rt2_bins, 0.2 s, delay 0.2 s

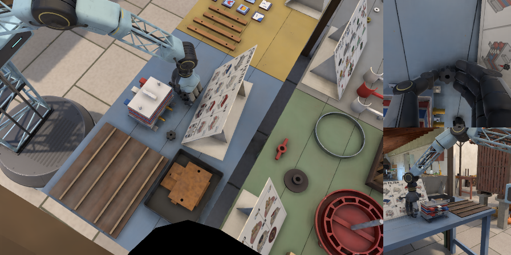R 792 371 22, 0 0 -100, 100 -8 0, 36, tips 0 -31 176, 30 27 178, 0 29 178, -30 27 178. Base. Camera 1105 -264 1222, -16 38 -91, 89 45 3

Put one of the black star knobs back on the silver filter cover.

0 128 128 156 128 128 128 223 128 128 128 128 128 128 128 127 127 128 128 128 128 128 128
